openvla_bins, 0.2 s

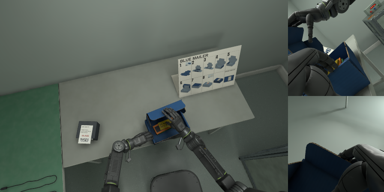R 120 119 955, -64 -37 67, -25 -72 -65, 81, tips 12 -10 103, 18 90 104, 3 90 105, -10 90 102, -24 90 84. L 21 274 1056, 47 15 87, -78 54 33, 61, tips 12 -2 104, 17 -76 105, 4 -76 105, -11 -77 102, -23 -76 91. Base. Camera 1947, -3 -40 -92

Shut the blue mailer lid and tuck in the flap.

136 143 137 115 145 119 255 128 128 128 128 128 128 128 128 128 128 128 128 128 128 128 128 128 128 128 128 128 148 128 128 128 128 128 128 128 128 128 128 128 128 128 128 128 128 128 128
